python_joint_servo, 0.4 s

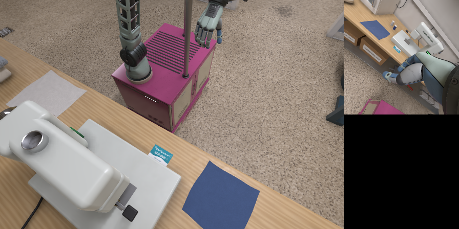R joints -93 6 -2 82 -37 93 90, 350 444 251, 0 0 -100, 100 0 0, 24, tips 44 20 101, 18 57 106, 3 57 106, -10 58 102, -24 61 92. Camera 871 627 667, -41 -29 -87, -53 85 -3
arm.servo_j([-1.629, 0.103, -0.027, 1.423, -0.643, 1.625, 1.568])
arm.gripper.move(0.024)
arm.move_thumb(0.044, 0.020, 0.101)
arm.move_index(0.018, 0.057, 0.106)
arm.move_middle(0.003, 0.057, 0.106)
arm.move_ring(-0.010, 0.058, 0.102)
arm.move_little(-0.024, 0.061, 0.092)

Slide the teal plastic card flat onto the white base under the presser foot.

arm.gripper.move(0.021)
arm.move_thumb(0.062, 0.023, 0.093)
arm.move_index(0.018, 0.057, 0.105)
arm.move_middle(0.003, 0.057, 0.105)
arm.move_ring(-0.010, 0.057, 0.102)
arm.move_little(-0.023, 0.058, 0.092)
